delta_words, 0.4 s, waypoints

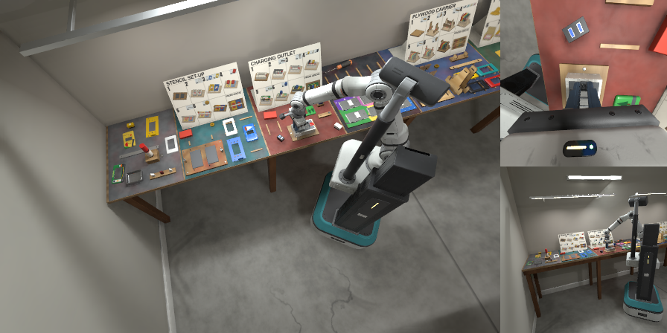R 150 1177 803, 0 100 0, -39 0 92, 13. Base. Camera 1226, -8 90 43, 100 9 0

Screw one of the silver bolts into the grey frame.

R right 0 tipaway 0 close 11 B500500500
